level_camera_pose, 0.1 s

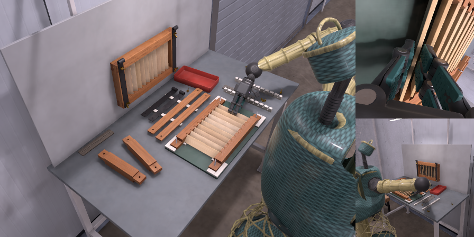R 295 1091 1210, -44 70 -57, -42 -72 -55, 14. Base. Camera 1127, 0 69 72, 100 0 0
R574773553456570443458428445014 B500500500

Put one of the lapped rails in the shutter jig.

R575771554
